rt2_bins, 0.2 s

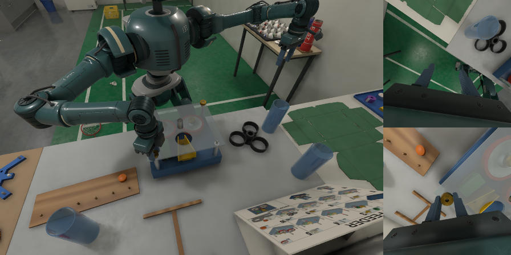R 394 -296 168, 1 0 -100, -55 83 -1, 28. L 417 412 292, 0 0 -100, -7 -100 0, 60. Base. Camera 729 -407 693, -50 42 -76, 64 77 1

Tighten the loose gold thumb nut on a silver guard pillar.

0 128 128 128 129 129 47 204 128 128 128 128 128 128 117 128 128 128
